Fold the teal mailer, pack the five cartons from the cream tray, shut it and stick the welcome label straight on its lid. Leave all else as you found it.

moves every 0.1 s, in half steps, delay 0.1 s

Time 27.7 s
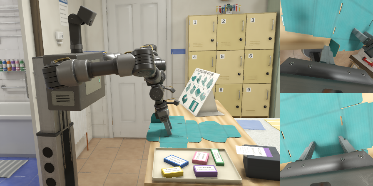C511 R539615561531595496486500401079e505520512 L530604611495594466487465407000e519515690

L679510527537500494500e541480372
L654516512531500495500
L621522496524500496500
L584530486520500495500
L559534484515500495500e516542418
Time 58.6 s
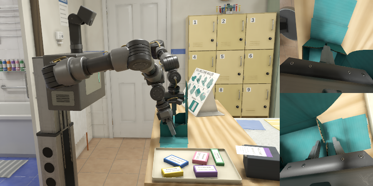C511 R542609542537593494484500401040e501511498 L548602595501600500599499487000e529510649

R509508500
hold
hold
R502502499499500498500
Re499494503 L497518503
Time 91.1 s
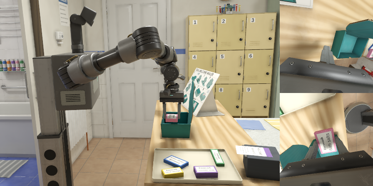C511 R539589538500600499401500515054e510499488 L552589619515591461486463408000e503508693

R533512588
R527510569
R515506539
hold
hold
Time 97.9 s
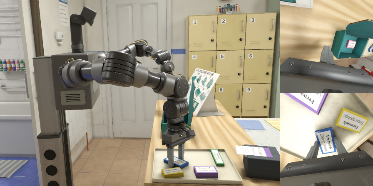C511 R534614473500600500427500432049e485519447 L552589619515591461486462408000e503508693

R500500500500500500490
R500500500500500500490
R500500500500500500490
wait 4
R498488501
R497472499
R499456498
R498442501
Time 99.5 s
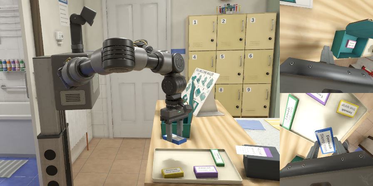C511 R534593485501600500422501438048e485508450 L552589619515591461486463408000e503508692

R503484619501574502500e554478561
R505486623500586500500e558472575
R507486626500586500500e557470584
R508490630500570500500e559478592
R510496634503550501500e557490597
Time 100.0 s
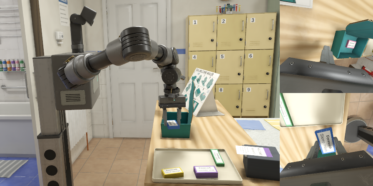C511 R535589515500600499400500498048e499500468 L552589619515591461486463408000e503508692

R519498634502526499500
R527500637502510499500
R533504641
R539508645
R536510639500500500500e531512637
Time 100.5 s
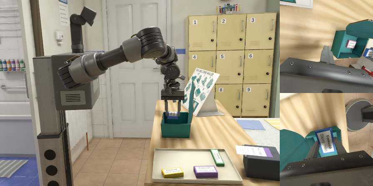C511 R541589550500600500401500515048e513499496 L552589619515591461486463408000e503508692

R532512630e520512631
R526510607e511514611
R522506582e504512586
R514504546
R507500516
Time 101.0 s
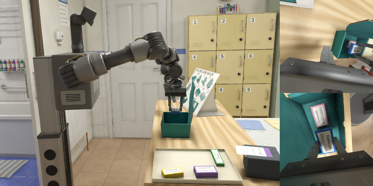C511 R548591579499600499401500515048e518503527 L552589619515591460486462408000e503508693

hold
hold
hold
hold
hold
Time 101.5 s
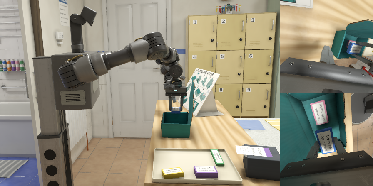C511 R549591579500600500401500515048e518503529 L552589619515591461486462408000e503508693

hold
L498498501
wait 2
L500500500
hold
R502514499
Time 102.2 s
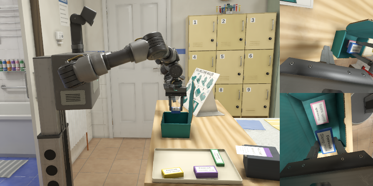C511 R549591579500600500401500515048e518503529 L552589619515591461486462408000e503508693

R504538500
R504560500
R506570499
R504570498
R502564499 L500500500
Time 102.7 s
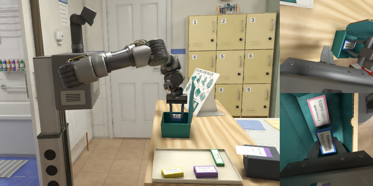C511 R550603579500600500401500515048e520510531 L552589619515591461486462408000e503508693

R501556497
R502542499
R502526499500500500514
R500512500
hold
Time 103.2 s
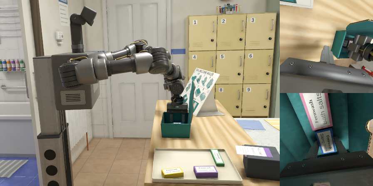C511 R550615579499600500401500515058e521519532 L552589619515591461486462408000e503508693

hold
hold
hold
R498472501
R496444500e494458492
R495420498e491442489
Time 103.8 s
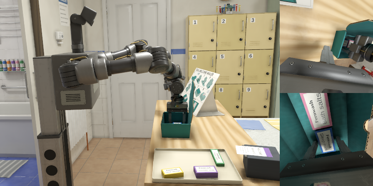C511 R550611579499600500401500515062e521519531 L552589619515591461486462408000e503508693

R494416496e488440488
R495422498e487444491
R492438493500500500500
R487460475
R481476449
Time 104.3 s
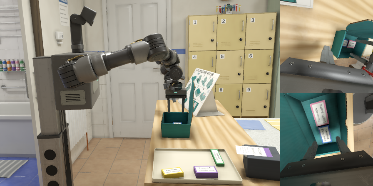C511 R548593578500600500401500515062e518505528 L552589619515591460486462408000e503508693

R473482416
R466484386
R462488362e473480363
R459490352e462484357
R461492355e454490365
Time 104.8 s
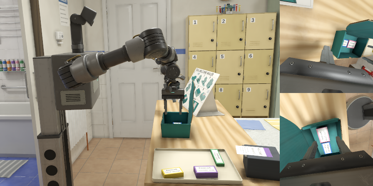C511 R541589552501600500401501515062e515500504 L552589619515591460486462408000e503508693

R468494365e449496378
R483496374e449500396
R499496380e452504412
R509498384e456508426
R517502391e459506439
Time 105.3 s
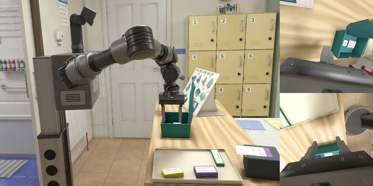C511 R536588519500600500401500515062e503499474 L552589619515591461486462408000e503508693

R522502398
R525498410500498500505
R523498419499486498500
R522502427497470499500
R521504434497446499500
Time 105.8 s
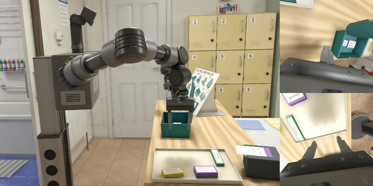C511 R542588495500600500400500508067e494501462 L552589619515591461486462408000e503508693

R519504441500424500500
R518504443500404500500e492490497
R521504444499392498500
R522502446499384498500e500500500
R523502448499384498500e504506500
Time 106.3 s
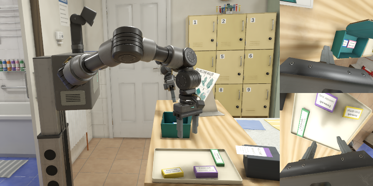C511 R547589480500600500422500437067e492500460 L552589619515591461486462408000e503508693

R520506447500394500500e504512498
R519510445499406498500e505514498
R519510445499430498500e505520496
R519510445499454498500e508520499
R518522442498476501500e512526503
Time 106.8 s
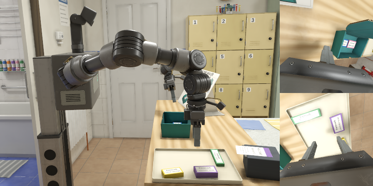C511 R553591466500600501490501400067e493503459 L552589619515591461486462408000e503508693

R519534439e518536505
R518544443e520546504
R517542451
R511526471
R504510489499500498500
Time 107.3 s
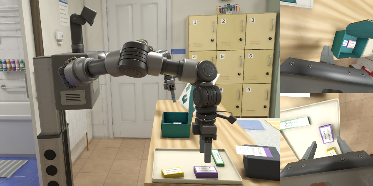C511 R557600453500600500497500400067e498513461 L552589619515591461486463408000e503508693

hold
hold
hold
R499516503
R500534504
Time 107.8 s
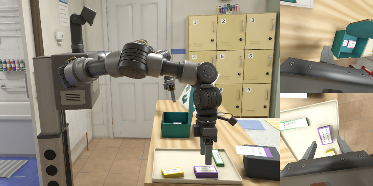C511 R557600452500600500497500400067e498514461 L552589619515591461486462408000e503508693

R498552505500498500500e505540496
R501556502
R500546500500500500500
R502530499
R501518502
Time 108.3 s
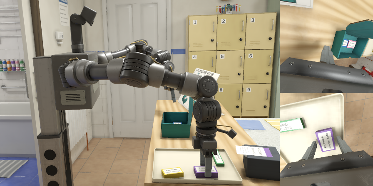C511 R557613453500600500498500400067e499522460 L552589619515591461486463408000e503508693

R499510503
hold
R500502500
hold
R500500500500500500460
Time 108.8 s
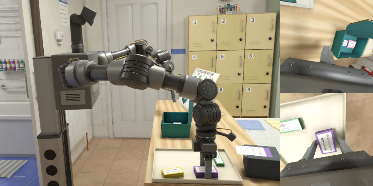C511 R557614453500600500498500400067e500523460 L552589619515591461486462408000e503508693

R500498500500500500460
R500498500500500500460
R500500500500500500460
R500500500500500500460
R500500500500500500490
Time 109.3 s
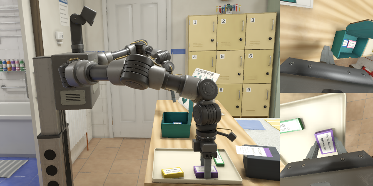C511 R558614453500600500498500400049e500523461 L552589619515591461486462408000e503508693

R500500500500500500490
R500500500500500500490
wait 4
R499486498
R499470498
R502454499
R500444504
R495424528
R485408555
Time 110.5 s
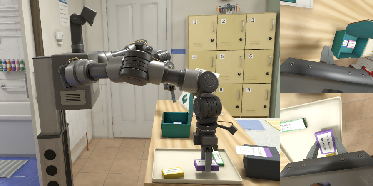C511 R558606453500600500498500400049e499519460 L552589619515591461486463408000e503508693

R476424579
R469452593
R466472599e487464501
R465480602e492464506
R463486602e500476509
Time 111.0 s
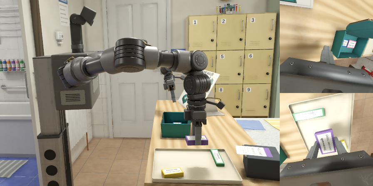C511 R552591472501600499498499400049e494508458 L552589619515591461486462408000e503508693

R463492602e505486511
R465496597e509478520
R470498588503502501500e513478525
R474498578501514502500e515484524
R478498567500530500500e516494521
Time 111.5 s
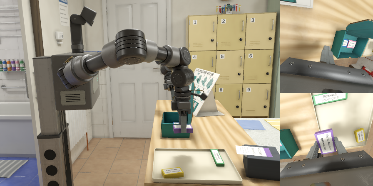C511 R543588498500600500496500400049e496501463 L552589619515591461486462408000e503508693

R481498559500556500500e515500519
R484498551503578501500e513496518
R485500549503598501500e513488525
R487500545500608500500e515492524
R487498545500614500500e517500523
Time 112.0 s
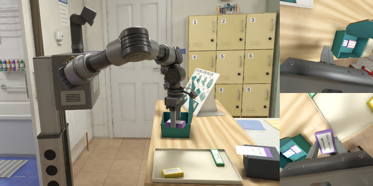C511 R538588511500600500446500416049e499500468 L552589619515591461486463408000e503508693

R488498547500614500500e517500523
R490498546500604500500e514486531
R493496547500592500500e516486535
R498496554500570500500e520492539
R502500563501548502500e528500547
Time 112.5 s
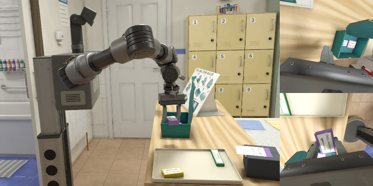C511 R536588522500600499400500493049e503498475 L552589619515591461486463408000e503508693

R512506580501524502500e536504565
R524508601e541504587
R532512624e546508611
R535510640501500497500e543512630
R535508646e536516637
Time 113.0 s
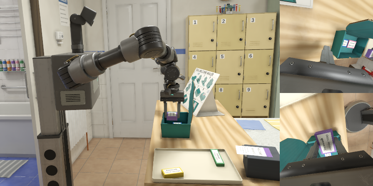C511 R540589545499600500401499515049e512499495 L552589619515591461486463408000e503508693

R534506643e524514641
R528504621e512512624
R523504595
R513504553
hold
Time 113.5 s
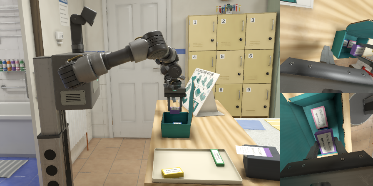C511 R547591577500600500401500515049e518502527 L552589619515591461486462408000e503508693

hold
hold
hold
hold
hold
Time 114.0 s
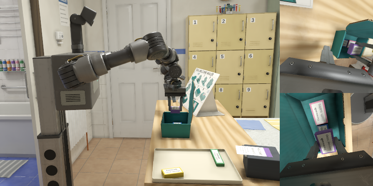C511 R548592580500600500401500515049e518503529 L552589619515591461486463408000e503508693

R500498500
R500498500
hold
hold
R504518500
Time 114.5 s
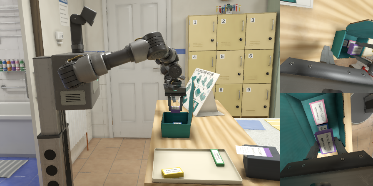C511 R548591580500600500401500515049e518503529 L552589619515591461486462408000e503508693

R509538500
R510556498
R507558497
R504556498
R502550499
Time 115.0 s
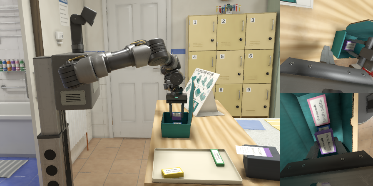C511 R550603579500600500401500515049e519510530 L552589619515591461486462408000e503508693

R500540500
R499528503500500500515
R498516501500500500513
hold
hold
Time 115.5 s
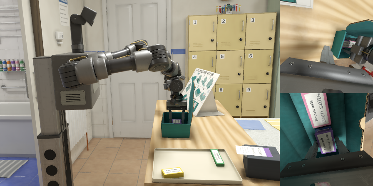C511 R550611580500600500401500515061e521516531 L552589619515591461486462408000e503508693

hold
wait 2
R502478499
R501454497e494464501
R498434496
R494430496
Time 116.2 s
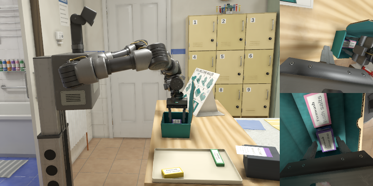C511 R550606579500600500401500515062e520513531 L552589619515591461486462408000e503508693

R494434496
R492444493
R487462477
R482476455
R474486422
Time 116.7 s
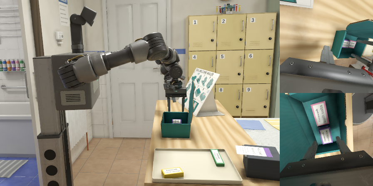C511 R548592577500600500401500515062e518503527 L552589619515591460486462408000e503508693

R466490390e487480389
R460490362e474478365
R457486351e462482357
R461490346e453490357
R470494351499504503493e447496368
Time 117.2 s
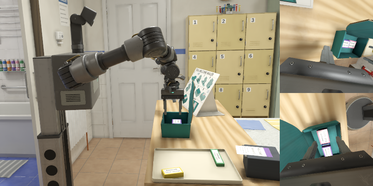C511 R540588549501600500401501515062e513498498 L552590619515591461486462408000e503508693

R477500357499516503500e444506380
R481504360498530501500e439512389
R486504362498554501500e437514399
R488504361500576500500
R492502361500592500500e434520416
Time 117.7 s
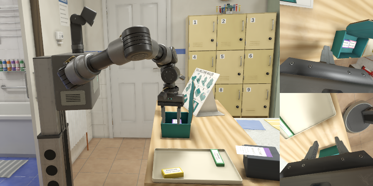C511 R534588513500600500406500535055e498500467 L552589619515591461486462408000e503508693

R497502363498596501500e437508434
R499506371498594501500e443508447
R500512377498588501500e450518452
R496514390498568501500
R495514401500546500500
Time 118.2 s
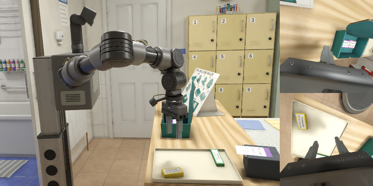C511 R533590479500600500461500592055e483504450 L552589619515591461486462408000e503508693

R495522417499524498500
R498532428
R499540439
R497542449
R497528469498500501500
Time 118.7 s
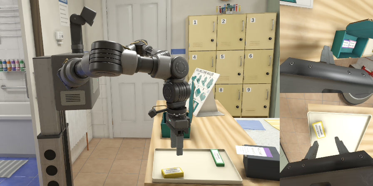C511 R533596458500600501481499598055e476511443 L552589619515591461486462408000e503508693

R500510489
R500500500
hold
hold
R497516499
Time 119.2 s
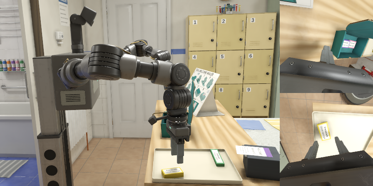C511 R532600454500600500481500598055e476513442 L552589619515591461486462408000e503508693

R497534499
R497550499
R500554500
R499544498
R498528496
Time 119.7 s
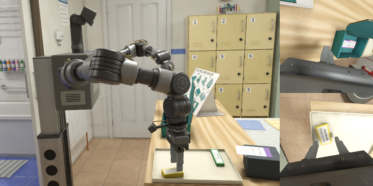C511 R532609454499600500481500598055e477517442 L552589619515591461486463408000e503508693

R497516497
R497512499e498516496
R498506501
hold
hold
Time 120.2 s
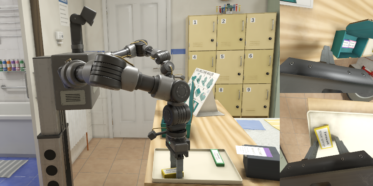C511 R532614453500600500481500598055e477521442 L552589619516591461486462408000e503508693

R500498500500500500460
R498500501500500500460
R497500499500500500460
R497500499500500500460
hold
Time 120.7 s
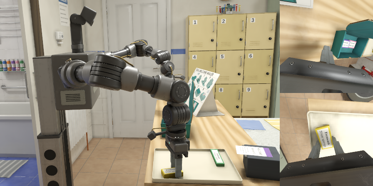C511 R531614453500600500481500598038e477521441 L552589619515591461486462408000e503508693

R500500500
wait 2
R500486500
R500472500
R502456499
R501446506
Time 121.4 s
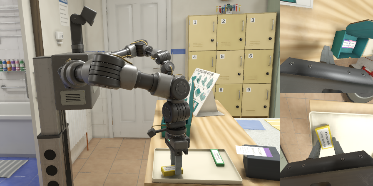C511 R531610453500600500481500598038e476520441 L552589619515591461486463408000e503508693

R505424531
R507410560500498500500e509452516
R507426583500490500500e520444526
R503456595501478502500e529454531
R503480604501460502500e538468536
